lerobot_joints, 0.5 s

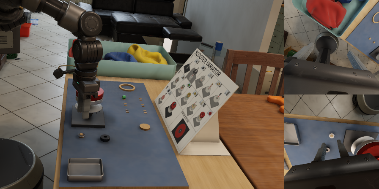R joints 28 121 -54 108 -61 19 96, 212 -681 110, 0 1 -100, 6 100 1, 36. L joints 150 -3 -113 102 -47 53 -156, 386 -29 324, 0 0 -100, 0 -100 0, 110. Torso joints 594. Base. Camera -190 -1580 623, 52 75 -40, 85 -52 13
{"right_j1.pos": 27.7, "right_j2.pos": 120.7, "right_j3.pos": -53.8, "right_j4.pos": 108.1, "right_j5.pos": -60.6, "right_j6.pos": 19.2, "right_j7.pos": 95.8, "right_grip.pos": 33, "left_j1.pos": 150.3, "left_j2.pos": -3.1, "left_j3.pos": -112.6, "left_j4.pos": 102.3, "left_j5.pos": -46.9, "left_j6.pos": 53.1, "left_j7.pos": -155.7, "left_grip.pos": 100, "t1.pos": 594.4, "forward.pos": 0.0, "left.pos": 0.0, "turn_left.pos": 0.0}

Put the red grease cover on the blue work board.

{"right_j1.pos": 25.4, "right_j2.pos": 126.1, "right_j3.pos": -41.4, "right_j4.pos": 111.4, "right_j5.pos": -67.4, "right_j6.pos": 26.0, "right_j7.pos": 105.2, "right_grip.pos": 38, "left_j1.pos": 150.3, "left_j2.pos": -3.1, "left_j3.pos": -112.6, "left_j4.pos": 102.3, "left_j5.pos": -46.9, "left_j6.pos": 53.1, "left_j7.pos": -155.8, "left_grip.pos": 100, "t1.pos": 594.3, "forward.pos": 0.0, "left.pos": 0.0, "turn_left.pos": 0.0}
